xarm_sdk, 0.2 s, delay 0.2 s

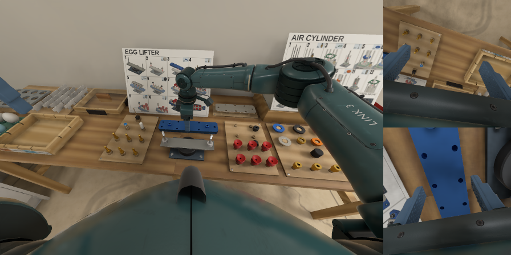R 512 14 33, -1 0 -100, -100 7 1, 73. L 294 376 304, 0 0 -100, 0 100 0, 110. Base. Head 0 49. Camera 107 0 456, 66 0 -75, 0 -100 0
right.set_servo_cartesian([511.6, 14.2, 33.5, 179.7, -0.1, -94.0])
right.set_gripper_position(560)
left.set_servo_cartesian([294.2, 376.0, 303.8, -180.0, 0.0, -180.0])
left.set_gripper_position(850)
base.move(0.0, 0.0, 0.0)
head.move(-0.1, 48.7)

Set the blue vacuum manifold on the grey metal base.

right.set_servo_cartesian([511.1, 13.6, 30.4, 179.7, -0.1, -94.0])
